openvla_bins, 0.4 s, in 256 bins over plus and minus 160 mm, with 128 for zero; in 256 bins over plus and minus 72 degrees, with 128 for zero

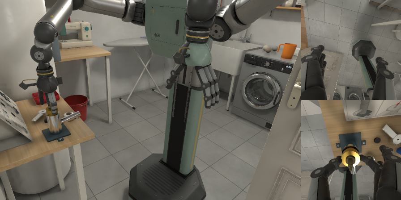R -423 33 887, -4 90 44, -60 -37 71, 40, tips 0 -30 145, 23 78 145, 0 28 146, -23 78 145. L 115 -24 608, -5 90 44, -73 -33 60, 126, tips 0 76 145, 23 -74 147, 0 -74 147, -23 -74 147. Base. Camera 573, 5 -90 -44

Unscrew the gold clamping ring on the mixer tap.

128 128 127 131 73 101 50 128 128 128 128 128 128 128 128 128 128 128 128 128 128 128 128 128 128 255 128 128 128 128 128 128 128 128 128 128 128 128 128 128 128
